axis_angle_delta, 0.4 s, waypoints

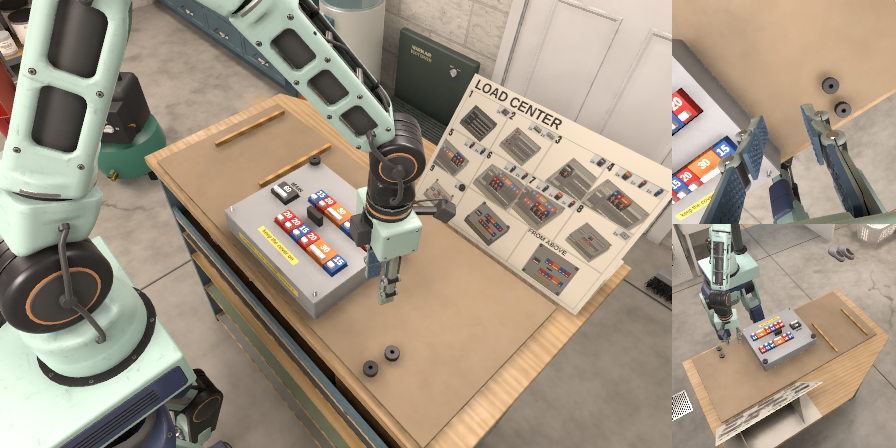R 413 -152 138, -1 1 -100, -37 -93 0, 42. Base. Camera 80 -432 774, 43 50 -75, 75 -66 -1

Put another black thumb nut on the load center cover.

position: -2.8 -6.6 -1.7; rotation: -0.01 0.00 1.00 28.4
base: 0.0 0.0 0.0
